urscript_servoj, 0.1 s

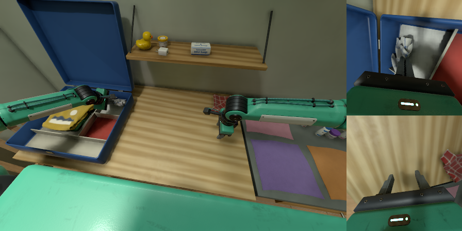R joints 88 43 -107 122 69 -74 -7, 495 -163 102, 17 -1 -99, 99 0 17, 60. L joints 63 75 -85 103 52 -42 -46, 620 472 76, 59 -1 -81, -81 0 -59, 3. Torso joints 642. Base. Head 9 52. Camera 129 13 646, 61 9 -79, 15 -99 0
servoj([1.5404, 0.7555, -1.8682, 2.1215, 1.2024, -1.2917, -0.1295]) # right
rq_move(115) # right
servoj([1.1039, 1.3051, -1.4797, 1.8016, 0.9150, -0.7346, -0.7954]) # left
rq_move(249) # left
set_torso([0.642])
set_base([0.000, 0.000, 0.0000])
set_head([0.1517, 0.8995])

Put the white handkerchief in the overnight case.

servoj([1.5385, 0.7549, -1.8692, 2.1204, 1.2000, -1.2904, -0.1291]) # right
servoj([1.0886, 1.3183, -1.5013, 1.8191, 0.8832, -0.7132, -0.7630]) # left
rq_move(244) # left
set_torso([0.643])
set_head([0.1490, 0.8991])
